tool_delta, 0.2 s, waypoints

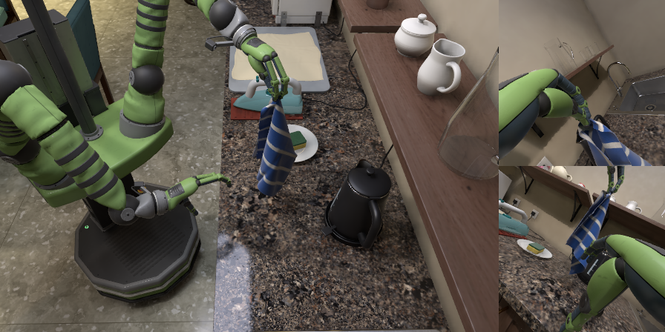R -107 859 619, 58 77 28, 69 -64 34, 118, tips 15 -28 141, 23 110 144, 6 110 144. L 69 574 731, 37 82 -44, -54 57 62, 0, tips 13 -36 146, 22 -45 142, 6 -48 142. Camera 991, 1 76 65, 100 -1 0

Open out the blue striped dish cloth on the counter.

R500500500t500500500i500500500m500500500 L500500500t504469495i497514493m500508496
